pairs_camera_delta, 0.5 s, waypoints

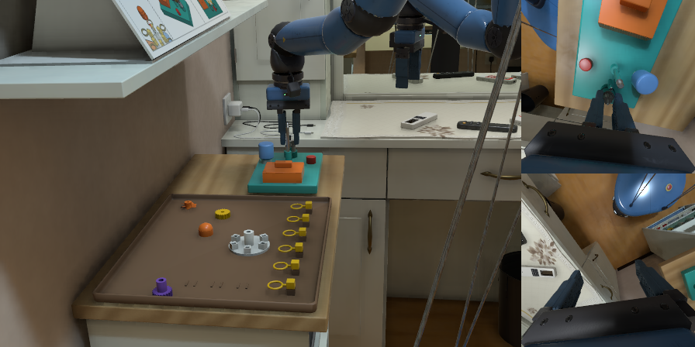R 366 -235 1533, 5 94 34, -48 32 -81, 94. L 67 -81 1409, 5 94 34, -100 1 10, 19. Base. Camera 481, -5 -94 -34

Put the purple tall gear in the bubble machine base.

R: position x=+0 y=+0 z=+0 | L: position x=+4 y=-49 z=-26 rotation rx=+0.0 ry=+0.0 rz=+0.1 grip=+11 | base forward=+0 left=+0 turn_left=+0.0
